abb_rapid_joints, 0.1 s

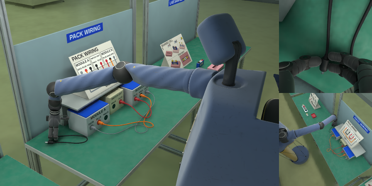R joints 85 13 -116 37 -60 18 -1, 1072 -216 4, 12 7 -99, -53 85 0, 15, tips 0 -21 159, 15 15 160, -15 17 160. Torso joints 805. Base. Camera -50 917 1124, 38 -80 -47, -90 -43 1
MoveAbsJ [84.9,13.3,-115.9,37.3,-60.1,17.9,-1.0], vmax, fine, tool0;
g_MoveTo 14.6;
Set_thumb [0.0,-21.3,159.2];
Set_index [15.2,14.9,159.5];
Set_middle [-15.2,16.7,159.8];
Set_torso [804.6];
Set_base [0.0,0.0,0.0];

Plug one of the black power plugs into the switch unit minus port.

MoveAbsJ [84.9,13.3,-115.9,37.4,-60.0,17.8,-1.0], vmax, fine, tool0;
g_MoveTo 0.0;
Set_thumb [0.0,-10.3,153.2];
Set_index [15.2,10.9,156.5];
Set_middle [-15.2,8.7,156.8];
Set_base [0.1,0.0,0.0];
